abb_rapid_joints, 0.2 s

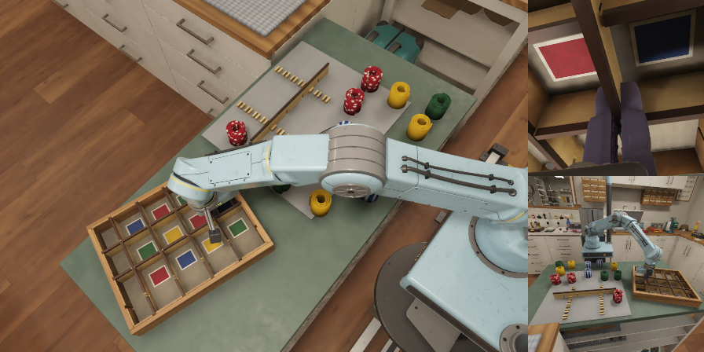R joints -36 64 -5 58 -14 67 30, 621 380 50, 1 0 -100, -28 -96 0, 4. Torso joints 528. Base. Camera 259 502 910, 34 -29 -89, -75 -66 -7
MoveAbsJ [-36.1,64.1,-4.6,58.2,-13.7,67.4,29.6], vmax, fine, tool0;
g_MoveTo 3.7;
Set_torso [528.3];
Set_base [0.0,0.0,0.0];

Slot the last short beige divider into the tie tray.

MoveAbsJ [-36.0,64.8,-4.5,58.2,-13.5,66.6,29.8], vmax, fine, tool0;
g_MoveTo 0.0;
